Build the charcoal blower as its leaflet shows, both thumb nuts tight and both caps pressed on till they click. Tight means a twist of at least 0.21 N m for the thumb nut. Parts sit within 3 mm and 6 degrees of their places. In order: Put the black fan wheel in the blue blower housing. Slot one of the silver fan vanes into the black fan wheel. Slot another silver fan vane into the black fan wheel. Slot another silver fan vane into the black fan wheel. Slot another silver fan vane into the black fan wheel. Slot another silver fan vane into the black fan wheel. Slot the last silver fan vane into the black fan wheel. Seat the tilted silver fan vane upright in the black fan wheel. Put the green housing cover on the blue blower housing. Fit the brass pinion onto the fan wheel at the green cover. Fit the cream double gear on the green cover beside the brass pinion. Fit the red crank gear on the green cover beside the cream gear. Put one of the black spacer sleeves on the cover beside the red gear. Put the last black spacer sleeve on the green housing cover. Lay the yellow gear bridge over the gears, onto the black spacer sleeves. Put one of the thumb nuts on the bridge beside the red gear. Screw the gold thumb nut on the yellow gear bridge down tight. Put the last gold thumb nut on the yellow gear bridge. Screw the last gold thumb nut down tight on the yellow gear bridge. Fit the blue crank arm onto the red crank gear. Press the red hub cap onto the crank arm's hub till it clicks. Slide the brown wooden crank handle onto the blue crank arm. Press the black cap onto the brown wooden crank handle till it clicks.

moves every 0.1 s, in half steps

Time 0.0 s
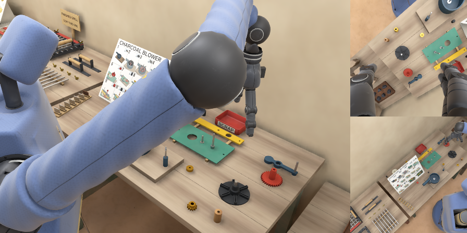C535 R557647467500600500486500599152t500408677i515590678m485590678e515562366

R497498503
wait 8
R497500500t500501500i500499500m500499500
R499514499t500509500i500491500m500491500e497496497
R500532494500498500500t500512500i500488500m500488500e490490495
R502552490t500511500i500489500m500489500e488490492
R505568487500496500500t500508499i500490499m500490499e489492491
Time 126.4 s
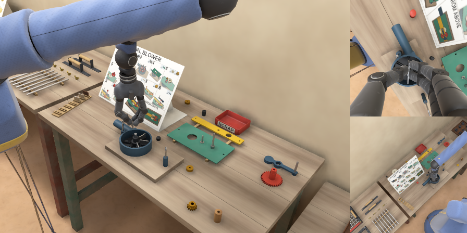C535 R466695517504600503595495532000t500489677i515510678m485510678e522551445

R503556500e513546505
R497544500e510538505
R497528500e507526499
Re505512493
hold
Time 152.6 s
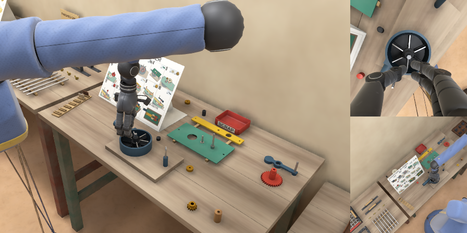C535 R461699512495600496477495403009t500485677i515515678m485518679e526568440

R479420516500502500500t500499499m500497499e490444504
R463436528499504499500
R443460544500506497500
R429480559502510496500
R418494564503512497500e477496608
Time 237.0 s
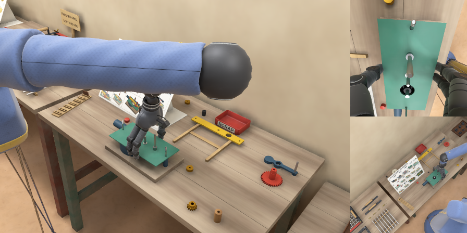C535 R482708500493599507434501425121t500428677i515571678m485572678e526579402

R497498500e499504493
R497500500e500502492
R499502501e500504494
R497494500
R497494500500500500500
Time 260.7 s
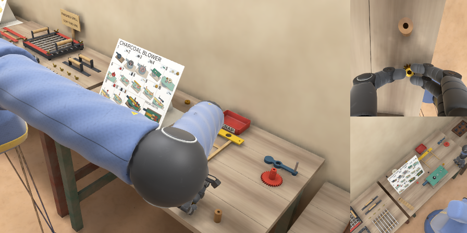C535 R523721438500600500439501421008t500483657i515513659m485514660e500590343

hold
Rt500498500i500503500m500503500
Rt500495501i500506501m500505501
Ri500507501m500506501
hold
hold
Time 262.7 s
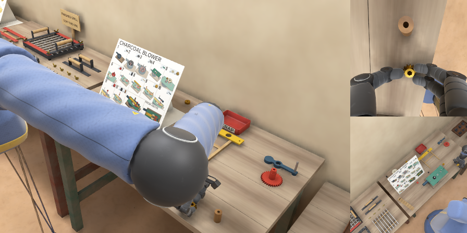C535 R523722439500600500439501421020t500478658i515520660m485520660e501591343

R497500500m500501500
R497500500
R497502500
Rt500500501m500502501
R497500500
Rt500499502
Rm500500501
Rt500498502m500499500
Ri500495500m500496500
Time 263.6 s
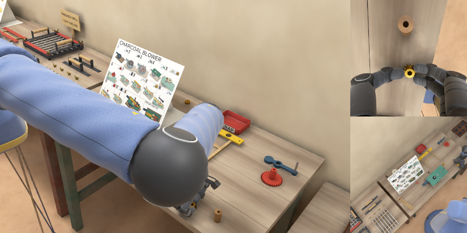C535 R523722439501600500439501421019t500479658i515520660m485521660e501591343

Rt500499501m500494500
Ri500495500
Ri500500499m500495500
R497502500t500501500i500497499m500498499
Rt500508497i500493496m500493496
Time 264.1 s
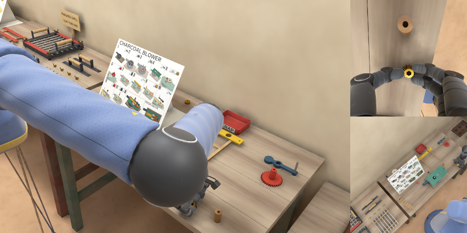C535 R523723438501600500439501421015t500479657i515517660m485516661e501591343

Rt500513494i500488494m500488493
R499500501t500514493i500486493m500487493
Rt500514493m500486492
Ri500485492
hold
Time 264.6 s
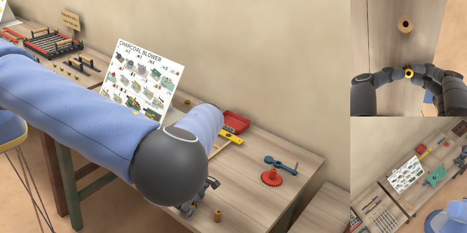C535 R523723439500600500439500421012t500482657i515516660m485516660e501591343

R497496500m500486493
hold
hold
R499496501
R497494500
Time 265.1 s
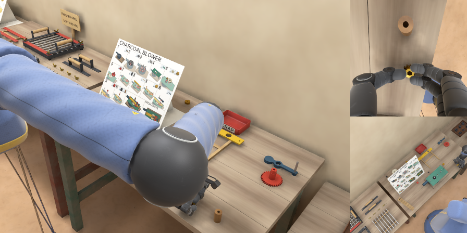C535 R523722439500600500439500421007t500484656i515513659m485513659e501591343

R497492500
R497490500
hold
hold
hold
hold
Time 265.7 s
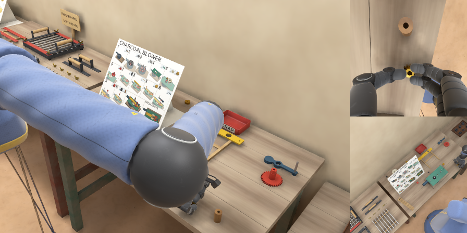C535 R523721438500600500439501421007t500484656i515513659m485513659e500591343

hold
R497492500
R496490501
R496486501
R497484500
R497482500
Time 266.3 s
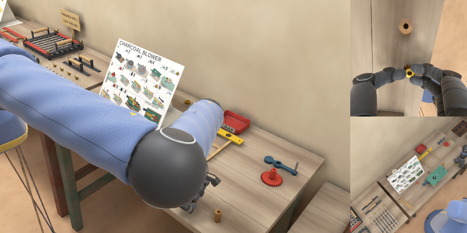C535 R523719439501600500439501421007t500484656i515513659m485513659e500590342

R497484500t500513494i500487493m500487494
R497484500
R500486500
hold
hold
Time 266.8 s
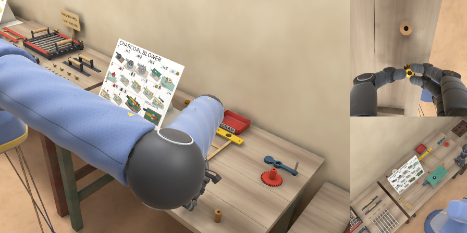C535 R523716438500600500439501421006t500484657i515512660m485513660e499590341

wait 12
Ri500486491
hold
hold
hold
hold
hold
hold
hold
hold
hold
hold
R496486504
R495474507
R495458510
R492450512499500501500
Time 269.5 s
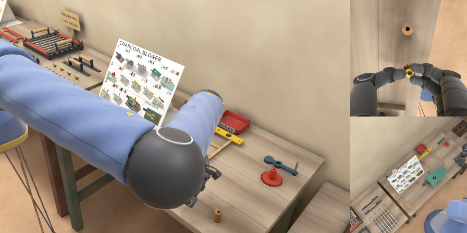C535 R523712440501600501439501421006t500484657i515512660m485513660e499589341

R488446522
R484448530
R480458532
R477466534
R474472537e517486525
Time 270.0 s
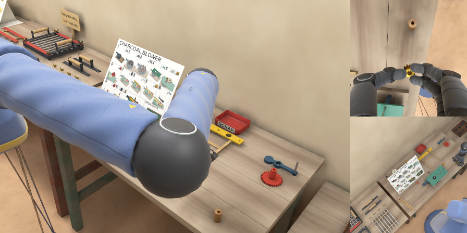C535 R519701447500600500439500421006t500484657i515512660m485513660e502587345

R471472540e520484528
R471470543e521486532
R470472544e521490532
R470472544e521488535
R470472544e521488535
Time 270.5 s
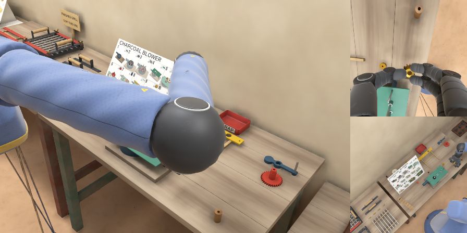C535 R512694457500600500439500421006t500484657i515512660m485513660e508583354

R470472547e522480539
R467476547e521478541
R467472547e519468542
R468474545e519472542
R467476544e518476543
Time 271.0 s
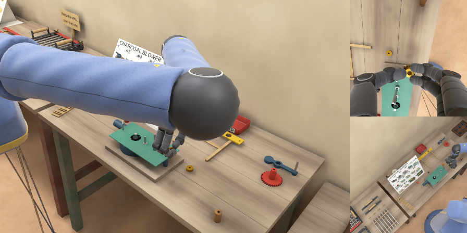C535 R505688468500600500439500421006t500484657i515512660m485513660e514576367

R464482544t500512493i500486490m500488493e518472546
R463484545e517466552
R464486546e517470552
R463492545e516484550
R463496542e515492549
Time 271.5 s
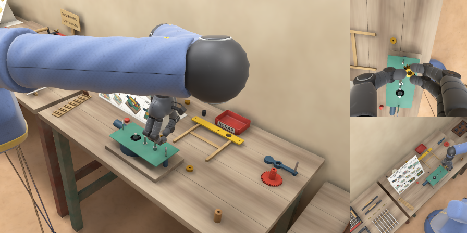C535 R496685481500600500439500421006t500484657i515512660m485513660e519568383

R461496541e515492549
R460498542e515494552
R460498545e513494553
R458496546e512496554
R460494545e510496553
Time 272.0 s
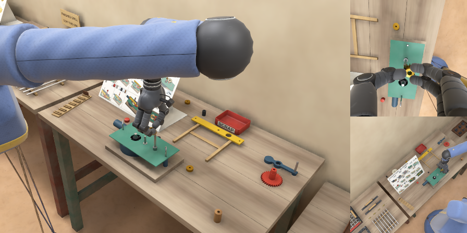C535 R486685493500600500439500421006t500484657i515512660m485513660e523565400

R463498542e509496551
R463502539e509500551
R461506541e509504554
R460512542e507508558
R458518543e507512561
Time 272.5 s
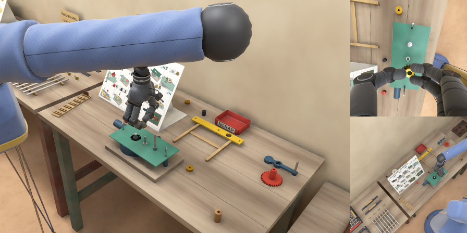C535 R476687504500600500439500421006t500484657i515512660m485513660e526564417

R463522537e506516554
R469526528e505520541
R478532517e504526526
R485532511e505528514
R491528505e504524504
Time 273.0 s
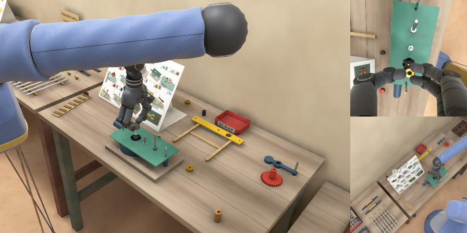C535 R470695511500600499439500421006t500484657i515512660m485513660e527568430

R496520501t500512494i500485489e503518497
R497510500
R497500500
hold
hold
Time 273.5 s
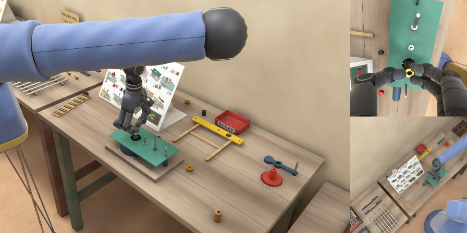C535 R469698511500600500439500421006t500484657i515512660m485513660e527571431

hold
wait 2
R499502501
R500506500
R500508500
R500506500
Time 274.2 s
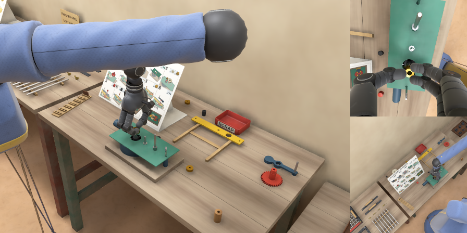C535 R470700511500600500439500421006t500484657i515512660m485513660e527572431

R499504501
R497502500
hold
hold
R497498500
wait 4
R496498498
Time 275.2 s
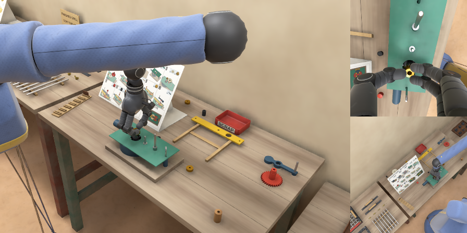C535 R470701511500600500439500421006t500484657i515512660m485513660e527572431

hold
hold
R496498501
R496500501
R497500500
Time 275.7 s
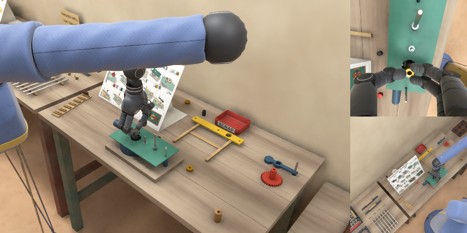C535 R470701511500600500439500421006t500484657i515512660m485513660e527573431

R497500500
R497500500
R497502500
hold
R497502500
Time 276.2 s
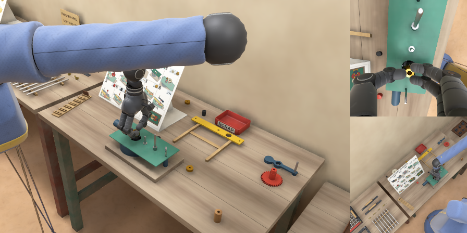C535 R470702511500600500439500421006t500484657i515512660m485513660e527574431

R499502501
R497502500
R497502500
R497504500
R499504501
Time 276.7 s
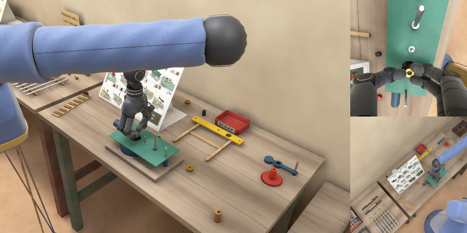C535 R470704510500600500439500421006t500484657i515512660m485513660e528575431

R497504500
R497504500i500484488m500489494
R497504500
R497502500
R497502500
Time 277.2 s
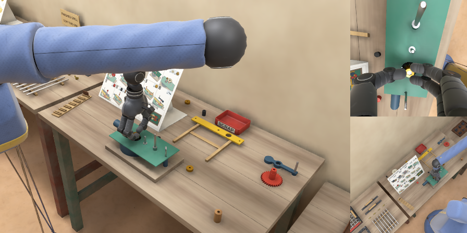C535 R470705510500600500439500421006t500484657i515512660m485513660e528576432

R496502501
R497496500
hold
hold
hold
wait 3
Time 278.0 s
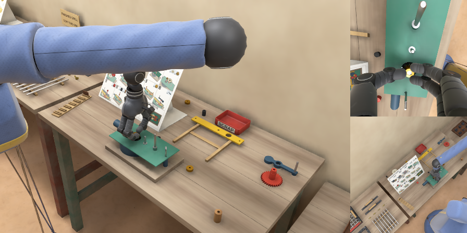C535 R470705510500600500439500421006t500484657i515512660m485513660e528576432

R499500501
R499502501
R497502500
hold
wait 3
R497498500t500508496i500489492m500493496
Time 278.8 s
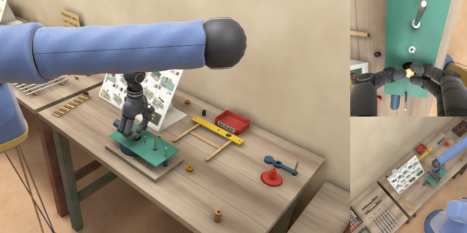C535 R470705511500600500439500421006t500484657i515512660m485513660e528576431

R497500500t500502499i500497498m500498499
R497502500t500499500i500501500m500501500
Rt500497500i500503500m500503500
Rt500496500i500504500m500504500
Rt500494501i500507500m500507500
